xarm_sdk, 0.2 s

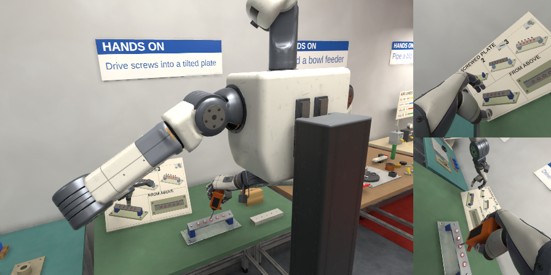R 327 73 207, 48 3 -88, 63 69 37, 36, tips 13 23 124, 21 73 126, 4 75 126, -12 62 121, -28 68 109. L 560 396 194, 42 -3 -91, -90 7 -42, 50, tips 15 -14 124, 23 -79 126, 6 -79 125, -10 -40 66, -21 -39 59. Base. Camera -455 463 701, 88 -40 -26, -43 -90 -5
right.set_servo_cartesian([326.7, 73.5, 207.3, 157.3, 18.0, 130.2])
right.set_gripper_position(316)
right.move_thumb(12.7, 22.8, 123.9)
right.move_index(21.0, 72.5, 125.7)
right.move_middle(3.9, 74.6, 125.8)
right.move_ring(-12.2, 62.2, 120.6)
right.move_little(-27.8, 68.0, 109.2)
left.set_servo_cartesian([559.6, 396.2, 194.3, -155.0, 0.3, -94.4])
left.set_gripper_position(443)
left.move_thumb(14.8, -14.1, 124.2)
left.move_index(23.2, -79.1, 125.6)
left.move_middle(6.0, -79.1, 125.0)
left.move_ring(-9.7, -40.4, 66.0)
left.move_little(-21.3, -39.0, 59.4)
base.move(0.0, 0.0, 0.0)

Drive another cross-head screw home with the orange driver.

right.set_servo_cartesian([325.1, 84.3, 210.9, 154.8, 14.7, 121.2])
right.set_gripper_position(183)
right.move_thumb(17.4, 65.6, 105.4)
right.move_index(20.1, 46.1, 117.6)
right.move_middle(3.9, 58.5, 120.1)
right.move_ring(-12.1, 62.4, 120.7)
right.move_little(-27.7, 67.8, 109.2)
left.set_servo_cartesian([559.4, 396.7, 194.6, -155.0, 0.3, -94.4])
left.set_gripper_position(445)
left.move_thumb(14.7, -14.1, 124.2)
left.move_index(23.2, -78.9, 125.6)
left.move_ring(-9.8, -40.4, 65.5)
left.move_little(-21.1, -39.1, 59.4)
base.move(0.0, -0.1, 0.0)
